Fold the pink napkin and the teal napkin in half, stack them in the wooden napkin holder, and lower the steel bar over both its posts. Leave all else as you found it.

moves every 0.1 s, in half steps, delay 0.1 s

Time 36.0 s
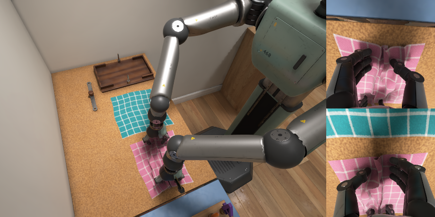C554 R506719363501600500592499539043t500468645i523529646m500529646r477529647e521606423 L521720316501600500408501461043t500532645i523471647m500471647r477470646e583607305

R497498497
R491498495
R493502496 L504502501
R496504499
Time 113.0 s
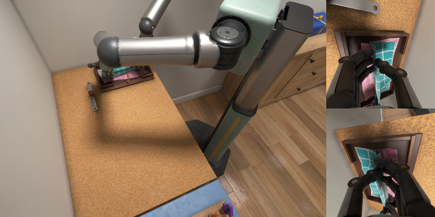C554 R480706484480595525536530412000t500494642i523500644m500511646r477499644e526590514 L432706464483592535465461585000t500494641i523477646m500478647r477482645e469601380

R514516480508500506500e495536481 L515514479506498502500
R507506495505500504500e499526494
R504500501 L503498503
hold
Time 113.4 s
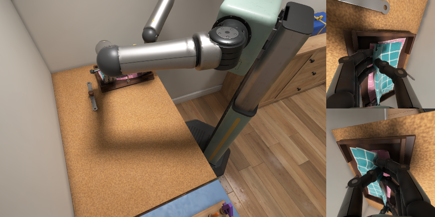C554 R482709480476592530534537414000t500494642i523500644m500511646r477499644e524596509 L435709460481591538465458584000t500494641i523477646m500478647r477482645e470603373

hold
hold
hold
hold
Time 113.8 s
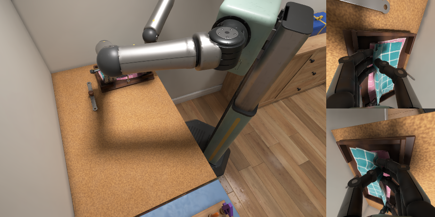C554 R482709480475592530535537414000t500494642i523500644m500511646r477499644e524596509 L435708460481591538465458584000t500494641i523477646m500478647r477482645e469603372

hold
R505498497 L504498495
R508498491t500504499 L508498491t500498499
R507500488t500501500i500504501m500498499r500504501 L509498489t500504501i500501500m500506499
R506500489t500493502i500511502m500502500r500512502 L506500489t500516503i500504500
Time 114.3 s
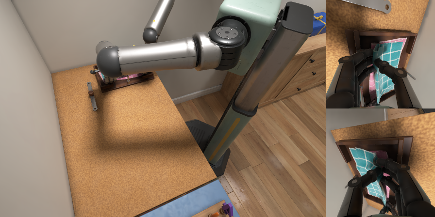C554 R483709479476592530535537414000t500494642i523500644m500511646r477499644e524597509 L435709459481591538465458584000t500494641i523477646m500478647r477482645e470603371

R505500494t500488502i500516502m500505500r500517502 L505500494t500523504i500505501m500505500r500501501
R505498497t500487503i500514502m500506501 L505498497t500523503i500505501
R505498497497500500500t500491502r500509501 L505498497t500515502
R506498492496500499500 L506498492496500499500t500507500
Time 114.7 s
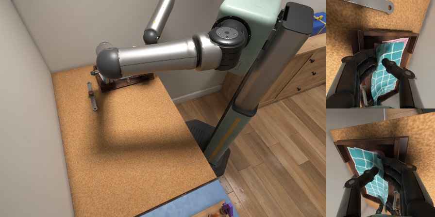C554 R483710478476592530535537414011t500486644i523513646m500515646r477513646e524597508 L436709458481591538465458584011t500512644i523481647m500483646r477483646e470603370

R509498489494500498500m500501500r500502500 L507498488494500498500t500502500
R510498485494500498500t500499500i500501500 L509496486493500496500t500501500r500499500
R510498485494500498500 L510496485493500496500
R511498483493500496500 L511496483493500496500
